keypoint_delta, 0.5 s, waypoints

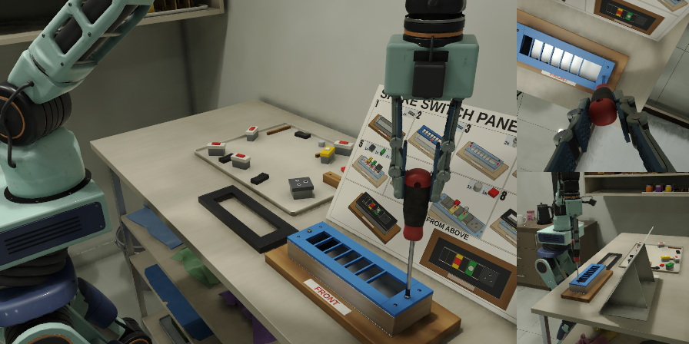R 190 292 549, 0 100 0, 95 0 -32, 31. Base. Camera 545, -2 44 90, 100 6 0

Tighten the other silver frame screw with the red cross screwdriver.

R504504500544500525454500473 B500499500
